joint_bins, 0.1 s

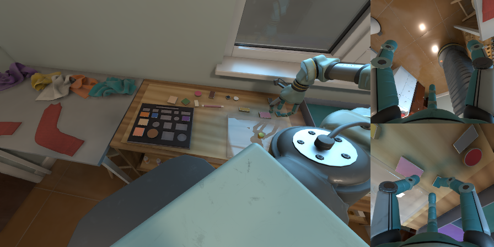R joints 72 103 -100 85 -104 74 -98, 215 -694 51, 1 -1 -100, -54 -84 0, 42, tips 0 -38 147, 21 13 147, -22 13 147. L joints 130 70 -111 86 -131 138 -83, 425 509 343, -1 0 -100, 70 -71 0, 142, tips 0 82 147, 71 -41 147, -71 -41 147. Torso joints 355. Base. Head -34 54. Camera 84 -41 599, 48 -32 -81, -56 -83 0

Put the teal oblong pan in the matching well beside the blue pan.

128 128 128 128 128 128 127 76 128 128 128 128 128 128 128 128 128 128 128 128 128 128 128 128 255 128 128 128 128 128 128 128 128 128 128 128 128 128 128 128
